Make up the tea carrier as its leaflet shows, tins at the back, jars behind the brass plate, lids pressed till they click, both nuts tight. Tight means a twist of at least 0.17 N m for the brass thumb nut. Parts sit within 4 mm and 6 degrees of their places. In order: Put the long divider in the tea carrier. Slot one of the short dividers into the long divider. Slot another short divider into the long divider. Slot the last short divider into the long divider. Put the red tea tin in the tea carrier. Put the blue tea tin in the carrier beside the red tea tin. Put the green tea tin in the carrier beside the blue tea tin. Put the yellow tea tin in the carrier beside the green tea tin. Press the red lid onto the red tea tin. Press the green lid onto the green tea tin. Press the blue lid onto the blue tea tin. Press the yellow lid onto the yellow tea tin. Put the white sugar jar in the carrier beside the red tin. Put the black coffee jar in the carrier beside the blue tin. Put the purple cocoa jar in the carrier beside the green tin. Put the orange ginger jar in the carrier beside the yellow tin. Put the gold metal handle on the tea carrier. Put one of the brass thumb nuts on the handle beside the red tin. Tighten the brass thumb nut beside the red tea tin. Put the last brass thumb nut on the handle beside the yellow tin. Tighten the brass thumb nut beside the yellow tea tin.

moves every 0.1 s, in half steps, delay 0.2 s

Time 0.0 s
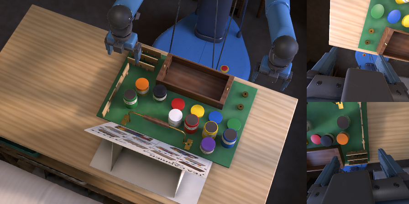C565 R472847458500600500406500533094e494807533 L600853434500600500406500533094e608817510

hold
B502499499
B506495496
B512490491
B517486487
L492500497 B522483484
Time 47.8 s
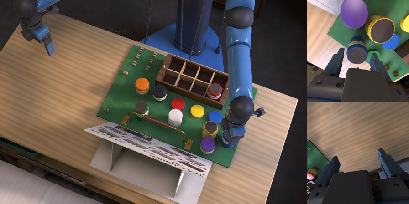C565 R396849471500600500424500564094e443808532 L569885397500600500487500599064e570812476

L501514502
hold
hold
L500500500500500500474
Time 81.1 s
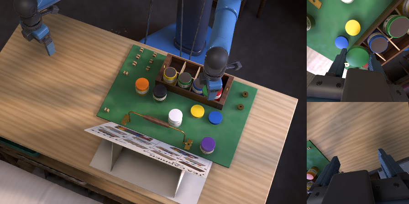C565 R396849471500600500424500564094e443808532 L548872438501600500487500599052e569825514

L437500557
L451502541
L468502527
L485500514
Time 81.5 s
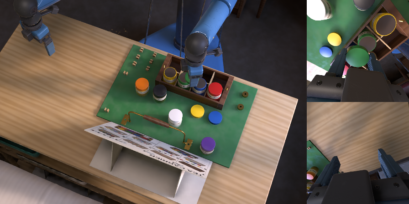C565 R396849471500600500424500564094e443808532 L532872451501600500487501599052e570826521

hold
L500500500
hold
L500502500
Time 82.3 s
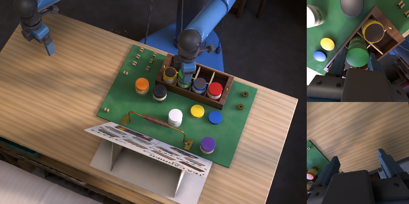C565 R396849471500600500424500564094e443808532 L528875455500600500487500599052e570826522

L500524500
L500522500
L500520500
L500516500
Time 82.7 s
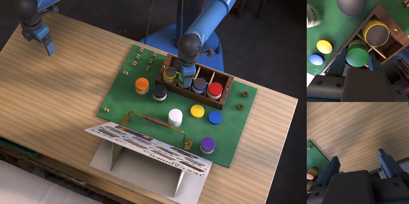C565 R396849471500600500424500564094e443808532 L528882455500600500487500599052e570826523

hold
hold
L501506502
L501500502
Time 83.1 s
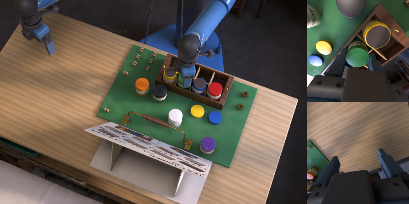C565 R396849471500600500424500564094e443808532 L528883455500600500487500599052e570826522

L501498502
hold
hold
L501498502500502500500
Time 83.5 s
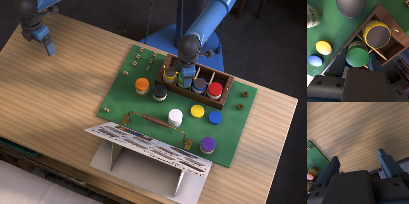C565 R396849470500600500424500564094e443808532 L528882455500600500487500599052e571826523

hold
hold
L499498498500500500514
L499498498500500500508
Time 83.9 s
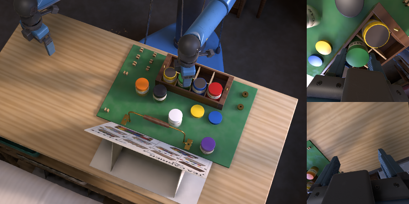C565 R396849471500600500424500564094e443808532 L528882455500600500488500599052e571826523

hold
hold
hold
L502488499
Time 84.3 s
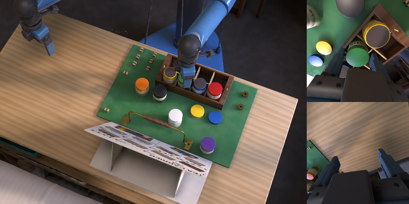C565 R396849471500600500424500564094e443808532 L528882455500600500488500599065e570826523

L502470499500498500504
L509468489500494500500
L522474475500488500500
L538486456500482500500
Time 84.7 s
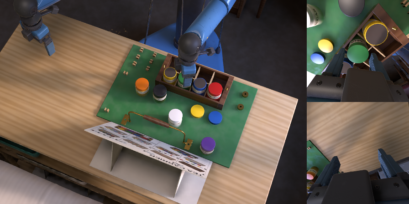C565 R396849471500600500424500564094e443808532 L529878454500600500487500599060e570826523

L552494440500474500500
L562500431500468500500
L563502427500468500500
L565504426500468500500
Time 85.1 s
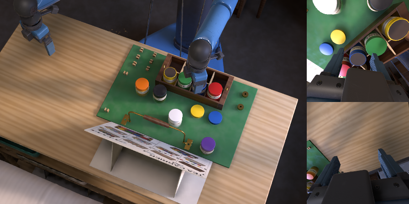C565 R396849471500600500424500564094e443808532 L538875444500600500470500595064e569826518

L565510426499466498500
L555524435499470498500
L546538448498476499500
L530540467498486499500
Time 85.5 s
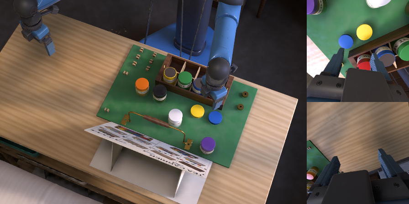C565 R396849471500600500424500564094e443808532 L553878427500600501447499585064e568824507

L513534486500494500500
L501522498
hold
L500500500498500499500
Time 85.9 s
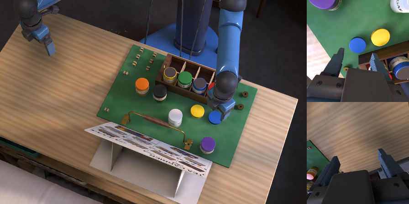C565 R396849471500600500424500564094e443808532 L558886421499600501440499580064e568822500

hold
hold
L501514502
L502532501
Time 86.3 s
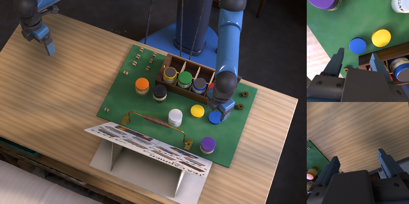C565 R396849471500600500424500564094e443808532 L558886421500600500439500580064e568823500

L502546499
L500556500
L500552500
L500540500
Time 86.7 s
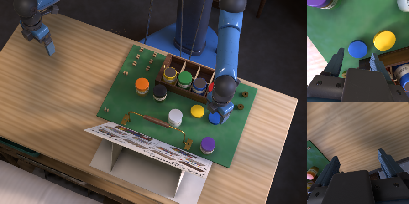C565 R396849471500600500424500564094e443808532 L558894421500600500440500580064e568822500

L501522502
L501508502
hold
L500498500500500500477
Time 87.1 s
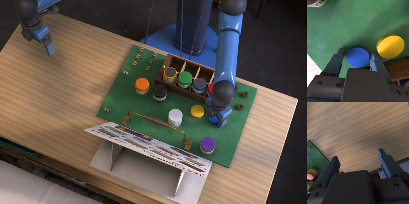C565 R396849471500600500424500564094e443808532 L558902421500600500440500580064e568822498

hold
hold
hold
hold
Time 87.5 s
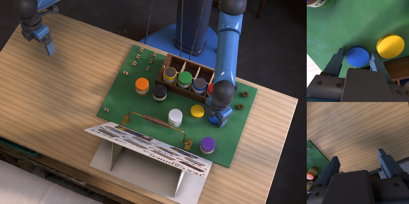C565 R396849471500600500424500564094e443808532 L558902421500600500440500580062e568822498

hold
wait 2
L500484500
L500464500
L501442502
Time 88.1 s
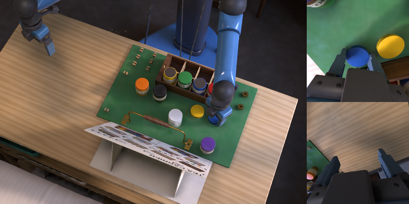C565 R396849471500600500424500564094e443808532 L558901421500600500440500580052e568822498

L499424504500502500500
L493414512500506500500
L488416524502512499500
L480428539502520499500
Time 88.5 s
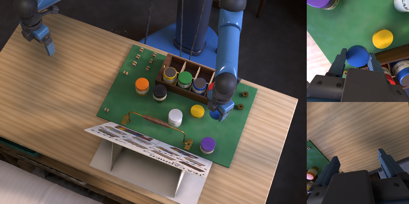C565 R396849471500600500424500564094e443808532 L558887422500600499440501580052e568823501

L469442552502530499500
L460466567502538499500
L457486576501542502500
L458498574501540502500
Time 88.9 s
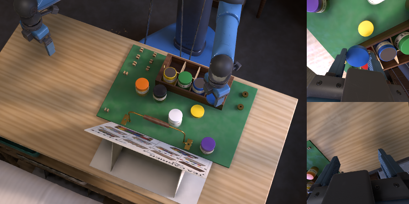C565 R396849471500600500424500564094e443808532 L552872431500600499456501590052e568824508

L466502563502534499500
L475506544502524499500
L485508527501514502500
L493506512501508502500
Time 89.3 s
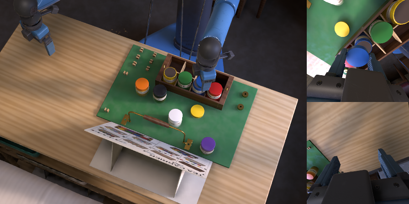C565 R396849471500600500424500564094e443808532 L544872446501600500483500598052e570826520

hold
hold
hold
L501514502
L501530502
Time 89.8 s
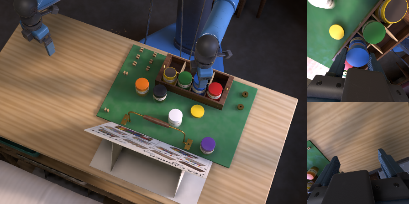C565 R396849471500600500424500564094e443808532 L542873449500600500488500599052e571826523

L501534502
L502528499499498498500
L502524499
L500522500
